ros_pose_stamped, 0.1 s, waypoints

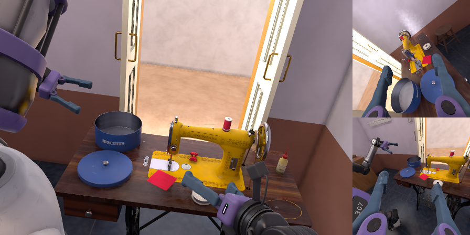R 409 -104 347, 26 93 -25, 85 -35 -40, 100. L 405 445 306, 72 -64 -29, -69 -61 -38, 94. Camera 13 -374 753, 62 62 -49, 75 -66 12
right_pose: {position: {x: 0.4086, y: -0.1035, z: 0.3474}, orientation: {x: -0.718, y: -0.331, z: -0.398, w: 0.465}}
right_gripper: {position: 0.1000}
left_pose: {position: {x: 0.4055, y: 0.4455, z: 0.3061}, orientation: {x: 0.677, y: -0.430, z: 0.590, w: 0.095}}
left_gripper: {position: 0.0940}

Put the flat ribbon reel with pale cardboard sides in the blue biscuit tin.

right_pose: {position: {x: 0.4088, y: -0.1037, z: 0.3473}, orientation: {x: -0.718, y: -0.331, z: -0.398, w: 0.465}}
left_pose: {position: {x: 0.4761, y: 0.3303, z: 0.2447}, orientation: {x: 0.735, y: -0.409, z: 0.530, w: 0.113}}
